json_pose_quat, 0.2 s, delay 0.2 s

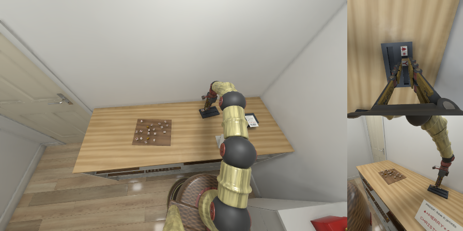R 806 77 909, 0 0 -100, 87 49 0, 19. Base. Camera 51 211 1833, 53 14 -84, 26 -96 0
{"arm": {"position": [0.806, 0.077, 0.909], "rotation": [0.001, -0.506, -0.863, 0.000], "gripper": 0.019}, "base": [0.000, 0.000, 0.000]}

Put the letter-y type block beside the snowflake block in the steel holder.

{"arm": {"position": [0.805, 0.079, 0.902], "rotation": [0.010, -0.509, -0.860, 0.016], "gripper": 0.013}}
